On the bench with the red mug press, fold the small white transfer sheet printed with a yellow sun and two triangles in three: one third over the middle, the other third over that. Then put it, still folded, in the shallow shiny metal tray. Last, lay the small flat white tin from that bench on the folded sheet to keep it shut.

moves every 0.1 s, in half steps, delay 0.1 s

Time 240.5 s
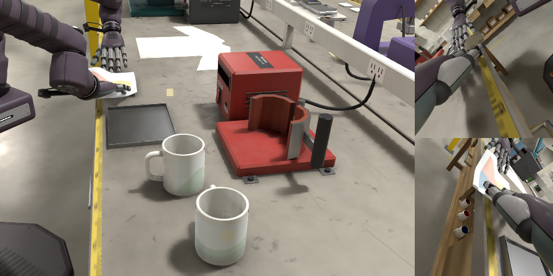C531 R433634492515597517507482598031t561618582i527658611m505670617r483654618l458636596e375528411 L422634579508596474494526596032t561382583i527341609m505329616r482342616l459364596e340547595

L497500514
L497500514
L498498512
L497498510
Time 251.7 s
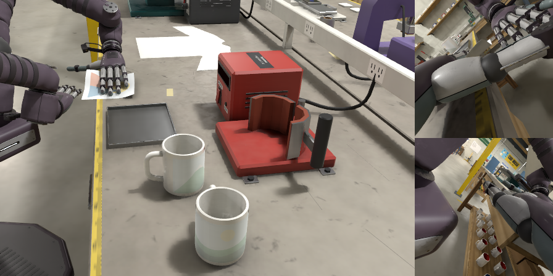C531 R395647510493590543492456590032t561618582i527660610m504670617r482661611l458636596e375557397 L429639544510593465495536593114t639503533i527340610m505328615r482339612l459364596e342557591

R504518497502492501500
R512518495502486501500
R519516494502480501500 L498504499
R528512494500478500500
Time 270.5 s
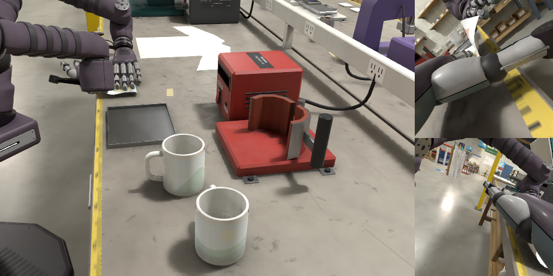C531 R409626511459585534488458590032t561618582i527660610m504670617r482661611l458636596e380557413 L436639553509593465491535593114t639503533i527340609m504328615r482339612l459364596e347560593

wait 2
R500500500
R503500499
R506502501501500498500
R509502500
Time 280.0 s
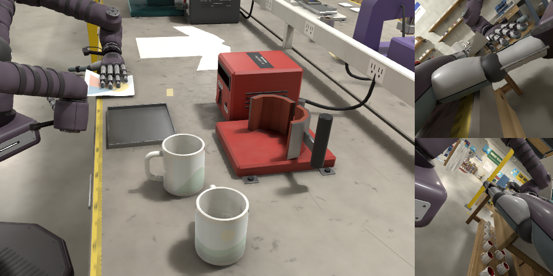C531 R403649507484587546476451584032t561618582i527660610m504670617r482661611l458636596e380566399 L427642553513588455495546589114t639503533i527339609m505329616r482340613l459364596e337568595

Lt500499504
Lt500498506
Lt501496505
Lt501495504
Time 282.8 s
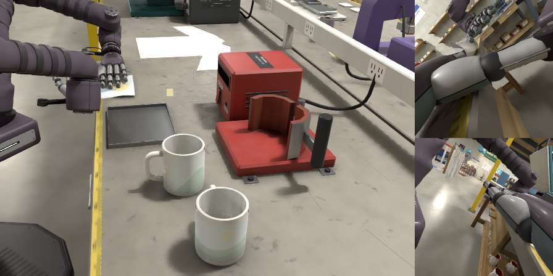C531 R407634506469586542484452586032t561618582i527660610m504670617r482661611l458636596e379560404 L427642553515588456496545589114t636510535i527340609m504329616r482340613l459364596e336568595

R504496500l500501500
hold
hold
hold
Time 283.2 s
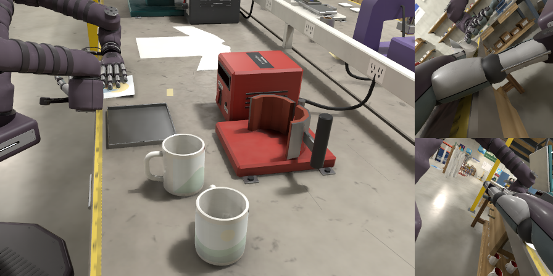C531 R408634507469586542484452586032t561618582i527660610m504670617r482661611l459637596e379560404 L427642553515589456496545589114t636511534i527340609m504329616r482340613l459364596e336568595

R502500501 L501502498
R504500505
R510498507
R512498507 L500504500
R517498507
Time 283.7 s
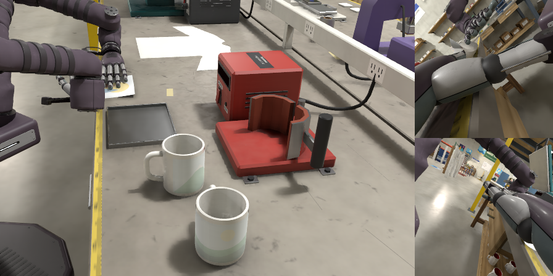C531 R409634508469586542484452586032t561618582i527660610m504670617r482661611l459637596e380561405 L427641553515588456496545589114t636511534i527339609m504329616r482340614l459364596e336568595

R518498505l500500499
R518500505501500498500
R518502505500500496500l500499500
R514504503501500494500
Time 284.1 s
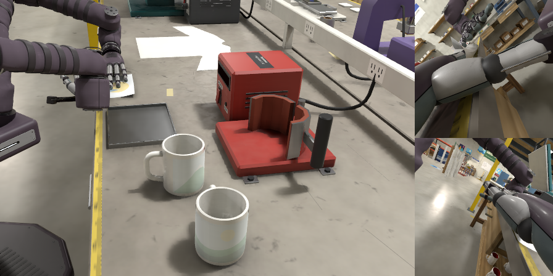C531 R412634508470586542484452586032t561618582i527660610m504670617r482661611l459636596e381562407 L427642553515589456496545589114t636511534i527339609m504329616r482340613l459364596e336568595

R512504504l500500501
R506502501502500496500
Rl499500500 L499502497
hold
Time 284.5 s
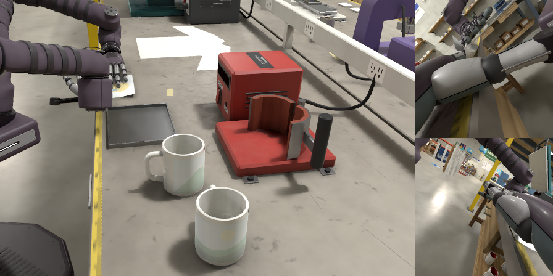C531 R414634509472586543482452586032t561618582i527660610m504670617r482661611l460636596e381563407 L427642553515589456495545589114t636511534i526339609m504329616r482340613l459364596e336568595

L499504497
Rl498500500
Lt499501500
Rl498500500 L500502500
Rl498500500 L500500500
L503496499t500501502
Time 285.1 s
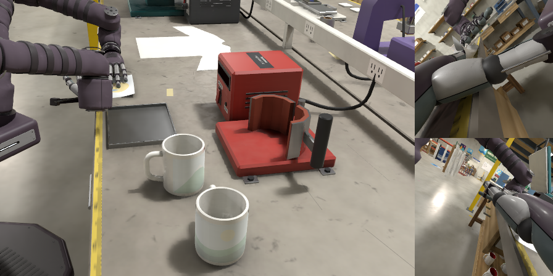C531 R414634509472586543482452586032t561618582i527660610m504670617r482661611l459636596e381563407 L427641553515589456495545589114t635511532i526339609m504329616r482340614l459364596e336568594

L510494503
R496498500l498499500 L518490505t500500501
R494500499500502500500 L527486509t500500499
R493502501498504499500 L534482513
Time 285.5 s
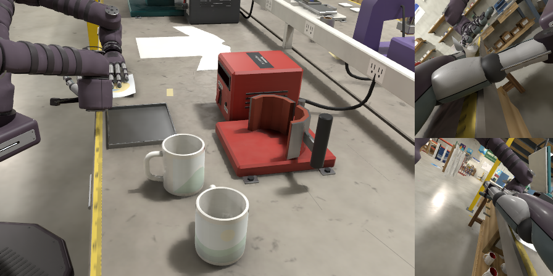C531 R414634509472586543482452586032t561618582i527660610m504670617r482661611l457636596e381562407 L429641553515589456496545589114t635512534i527340610m504329616r482341615l459364596e338568595

R495506502499508497500l501501500 L538480518
R496510503497510496500 L539478520
R497514501497512494500 L534476525
R498498499500500500500l501501499 L496498498
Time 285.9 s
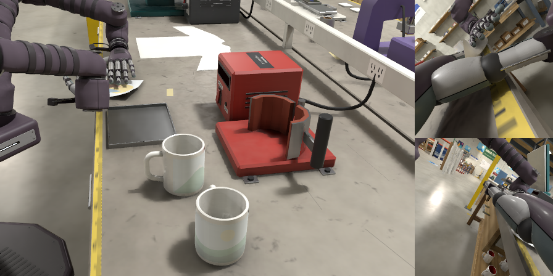C531 R413636509474587543485453587032t561618582i527660610m504670617r482661611l458637596e380561406 L434638556515589456496545589114t635511533i527340610m504329616r482342615l459364596e343568596

Rl500501498
hold
hold
Rl500501499 L496500498
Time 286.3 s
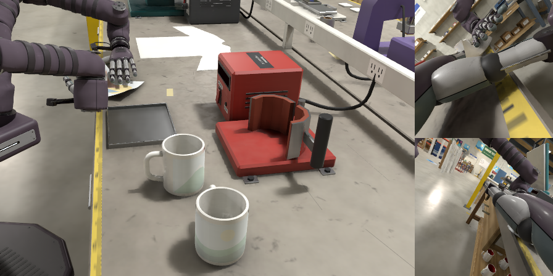C531 R413635509474587543485452587032t561618582i527660610m504670617r482661611l459635598e381562406 L434638556515589456496545589114t635511533i527340610m504329616r482342615l459364596e341568596

Rl500502498
Rl500502497
Rl500502497
hold
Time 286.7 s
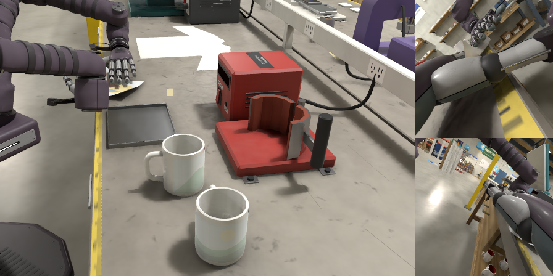C531 R413635509474586543485452587032t561618582i527660610m504670617r482661611l459636597e381562406 L434638556515589456496545589114t635511533i527340610m504329616r482342615l459364596e341568596

Rl499502498
hold
hold
Rl500501498
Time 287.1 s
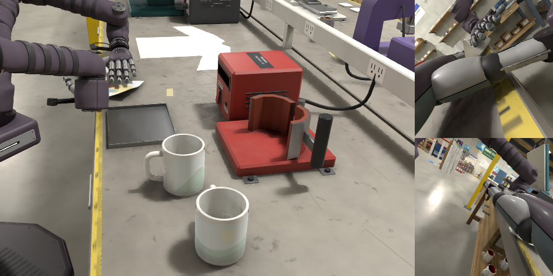C531 R413635509474586543485452587032t561618582i527660610m504670617r482661611l458637596e381562406 L434638556515589456496545589114t635511533i527340610m504329616r482342615l459364596e341568596

Rl500500499
Rl500499501
hold
hold
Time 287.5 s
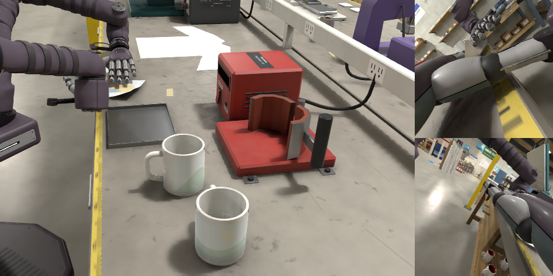C531 R413635509474586543485452587032t561618582i527660610m504670617r482661611l458637595e381562406 L434638556515589456496545589114t635511533i527340610m504329616r482342615l459364596e341568596

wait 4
L498500499
L497504501502500501500
L497508501504500505500
L495512502506500505500
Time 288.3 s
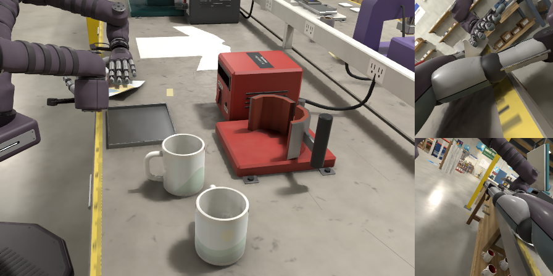C531 R413635509474586543485452587032t561618582i527660610m504670617r482661611l458636596e381562406 L433639556514589457496544590114t635511533i527340610m504329616r482342615l459364596e341568596

L496512500505500507500
L496512500506500505500
hold
hold
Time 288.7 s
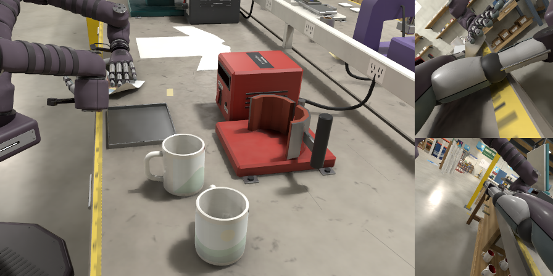C531 R413635509474586543485452587032t561618582i527660610m504670617r482661611l458636596e381562406 L433641556512590459494542591114t635511533i527340609m504329616r482339612l459364596e343567596

hold
R497494496
R496488495499502497500 L498504499
R493480492497502496500
R489474490497502494500 Lt499501500
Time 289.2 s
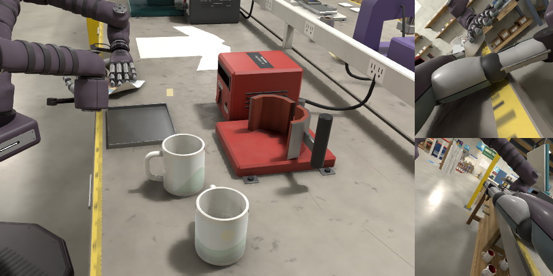C531 R413634509474587543485453587032t561618582i527660610m504670617r482661611l458636596e380560406 L433641556512590459494542590114t636511533i527340609m504328615r482339612l459364596e343567596

R482472484497502492500
R473474479498502490500
R464478474500502491500 Lt500501501
R458484473503500490500 Lt500501500
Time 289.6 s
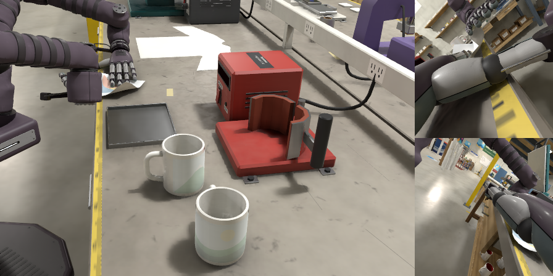C531 R411631507478588542484454588032t561618582i527660610m504670617r482661611l458636596e377556404 L433641556511590459494542590114t635512532i527340609m504328615r482339612l459364596e343567596

R453492473505500491500
R453502473506500489500
R458512476505500491500
R465518481504500493500
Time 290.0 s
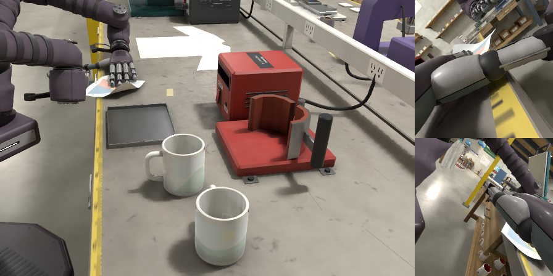C531 R404630503483588544482454587032t561618582i527660610m504670617r482661611l458636596e372553396 L433641556512590458494542590114t635512532i527339609m504328615r482339612l459364596e343568596

R473518486
R482516491502498496500 L498504499
hold
R495506497
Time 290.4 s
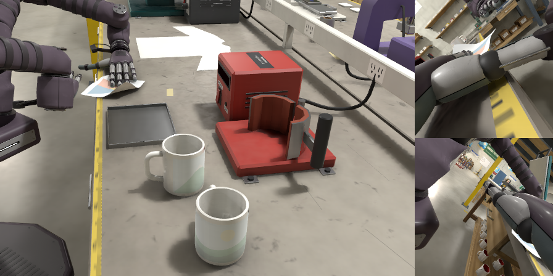C531 R401633501486588545480453586032t561618582i527660610m504670617r482661611l458636596e371553393 L433641556512590458494543590114t635512532i527339609m504328615r482339612l459364596e343568596

R496502498
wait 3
L496502500504500502500
L494502499504498502500
L489504499504494502500
